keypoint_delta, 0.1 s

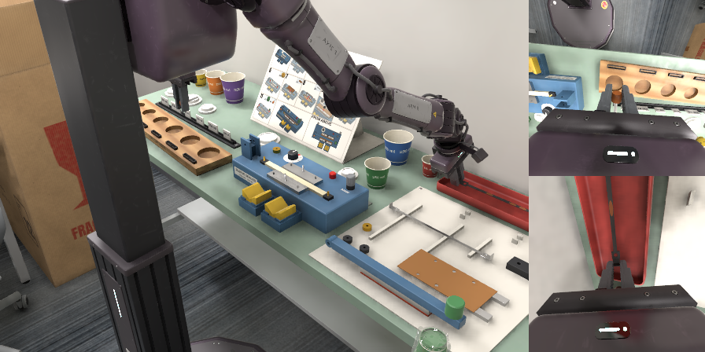R 451 753 1175, 33 91 27, -70 42 -58, 11. L -256 588 1349, 0 100 -1, -64 0 77, 17. Base. Camera 779, -3 52 85, 100 6 0

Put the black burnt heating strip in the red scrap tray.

R499501500493505493509496506 L500500500511500487489500513 B500500500
